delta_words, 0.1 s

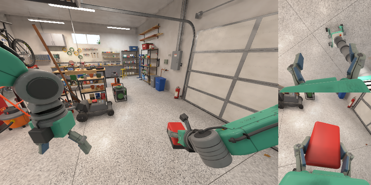R 200 369 361, 0 59 81, 100 0 0, 77. L -228 281 200, 0 100 0, 100 0 0, 116. Base. Head 0 22. Camera 633, 0 38 93, 100 0 0

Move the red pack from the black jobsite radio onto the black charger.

R up 1 tipaway 0 close 9 L right 0 B558492503
